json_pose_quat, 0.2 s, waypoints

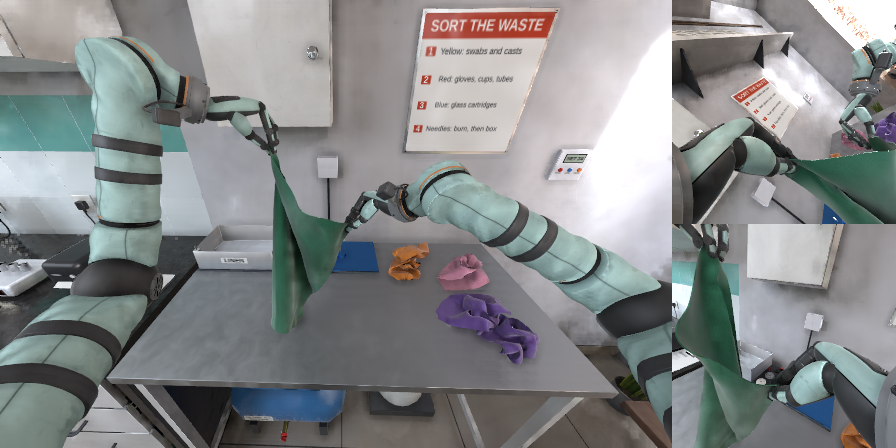R 517 -13 363, 3 65 -76, 98 15 16, 0, tips 13 30 106, 16 42 105, 4 41 106. L 539 134 512, 28 -39 -88, -50 72 -48, 0, tips 10 -36 105, 17 -39 104, 3 -43 106. Base. Head 2 27. Camera 111 2 597, 87 2 -50, 3 -100 0
{"right": {"position": [0.517, -0.013, 0.363], "rotation": [0.205, -0.592, -0.729, -0.276], "gripper": 0.000, "thumb": [0.013, 0.030, 0.106], "index": [0.016, 0.042, 0.105], "middle": [0.004, 0.041, 0.106]}, "left": {"position": [0.539, 0.134, 0.512], "rotation": [0.075, -0.292, 0.924, -0.236], "gripper": 0.000, "thumb": [0.010, -0.036, 0.105], "index": [0.017, -0.039, 0.104], "middle": [0.003, -0.043, 0.106]}, "base": [0.000, 0.000, 0.000], "head": [0.026, 0.473]}

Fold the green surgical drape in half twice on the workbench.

{"right": {"position": [0.521, -0.028, 0.382], "rotation": [0.153, -0.576, -0.761, -0.258], "thumb": [0.015, 0.053, 0.097], "index": [0.016, 0.028, 0.100], "middle": [0.004, 0.034, 0.102]}, "left": {"position": [0.539, 0.143, 0.506], "rotation": [0.084, -0.326, 0.913, -0.231], "thumb": [0.015, -0.057, 0.096], "index": [0.016, -0.027, 0.099], "middle": [0.004, -0.034, 0.101]}}
